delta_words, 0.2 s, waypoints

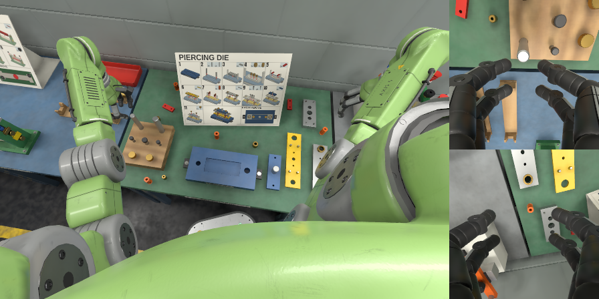R 425 584 370, 0 100 0, -93 0 37, 66, tips 18 -41 147, 18 41 147, -18 41 147, -18 -41 147. L -371 654 431, 0 100 0, -15 0 -99, 30, tips 18 23 146, 18 -23 147, -18 -23 147, -18 24 147. Base. Head -13 67. Camera 826, 0 92 39, 100 0 0

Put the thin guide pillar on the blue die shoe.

R right 0 open 1t500500500i500500500m500500500r500499500 L right 1 down 32 away 1 tipaway 0 open 1t500500500i500500500m500500500r500500500 B501500500 E500500
